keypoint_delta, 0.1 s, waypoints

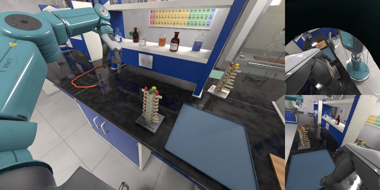R 548 204 170, -46 88 -9, -20 0 98, 54, tips 15 -1 124, 15 94 125, 6 43 74. L -142 183 417, -19 94 -29, -84 0 54, 54, tips 15 0 125, 15 -93 126, 6 -43 74. Base. Head 23 40. Camera 527, 0 64 77, 100 0 0

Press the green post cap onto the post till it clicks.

done
